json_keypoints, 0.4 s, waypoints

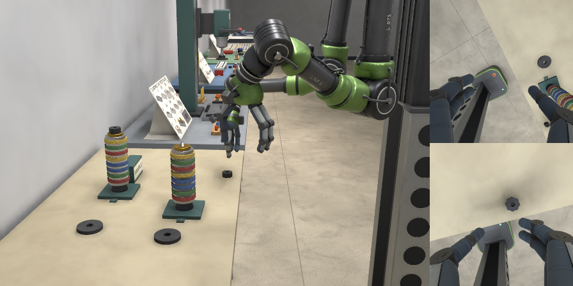R 441 -237 116, -1 1 -100, -19 -98 -1, 56, tips 0 -37 145, 12 37 147, -12 36 147. L 381 356 332, 0 -1 -100, 84 -55 0, 90, tips 0 54 145, 12 -53 146, -12 -53 147. Base. Camera 355 1358 631, 9 -95 -29, -100 -9 -1
{"right": {"points": [441.5, -237.9, 236.1, 448.0, -199.1, 116.5, 433.6, -274.1, 115.8], "thumb": [0.0, -37.1, 145.5], "index": [11.5, 36.6, 146.7], "middle": [-11.5, 36.2, 146.9]}, "left": {"points": [380.8, 356.7, 452.0, 426.8, 325.8, 332.2, 334.8, 385.9, 331.8], "thumb": [0.0, 54.1, 145.3], "index": [11.5, -52.9, 146.4], "middle": [-11.5, -52.9, 146.6]}, "base": [0.0, 0.0, 0.000]}

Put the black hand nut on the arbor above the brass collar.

{"right": {"points": [458.5, -269.8, 157.5, 465.5, -232.1, 37.6, 451.1, -306.7, 37.4], "thumb": [0.0, -36.8, 145.4], "index": [11.5, 36.8, 146.7], "middle": [-11.5, 35.8, 146.8]}, "left": {"points": [381.0, 356.6, 452.0, 426.7, 325.9, 332.1, 335.1, 385.7, 331.8], "thumb": [0.0, 53.8, 145.3], "index": [11.5, -52.5, 146.5], "middle": [-11.5, -52.5, 146.6]}}
